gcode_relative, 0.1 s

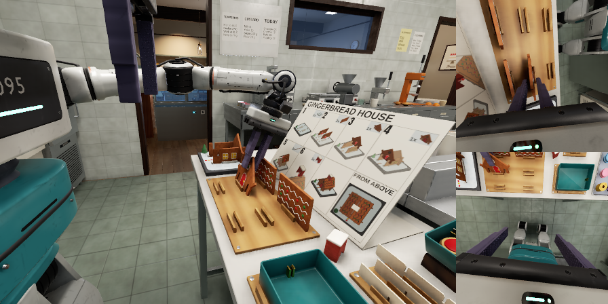R 303 35 1173, 0 0 -100, 0 -100 0, 128. L 547 257 941, -33 -4 -94, -94 -11 33, 24. Camera 382 -320 1193, 15 93 -33, 99 -16 2

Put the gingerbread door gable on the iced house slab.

T2 G91 G1 X-0.3 Y0.4 Z-2.0
